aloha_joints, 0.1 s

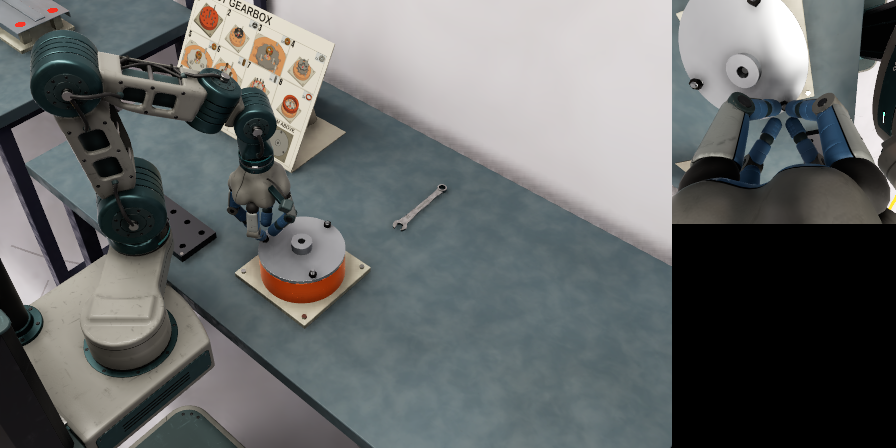R joints -42 75 -16 140 0 57 -153, 369 -6 975, 0 0 -100, -51 86 0, 16, tips 0 -18 157, 16 0 156, 0 17 157, -18 0 156. Torso joints 590. Base. Camera -242 -740 1966, 52 46 -72, 67 -74 0
[-0.739, 1.303, -0.283, 2.435, -0.001, 0.990, -2.672, 0.10, 0.000, -0.018, 0.157, 0.016, 0.000, 0.156, 0.000, 0.017, 0.157, -0.018, 0.000, 0.156, 0.590, 0.000, 0.000, 0.000]

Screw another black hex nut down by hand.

[-0.782, 1.367, -0.241, 2.427, 0.000, 0.955, -2.875, 0.05, 0.000, -0.014, 0.155, 0.009, 0.000, 0.153, 0.000, 0.010, 0.153, -0.011, 0.000, 0.153, 0.590, 0.000, 0.000, 0.000]
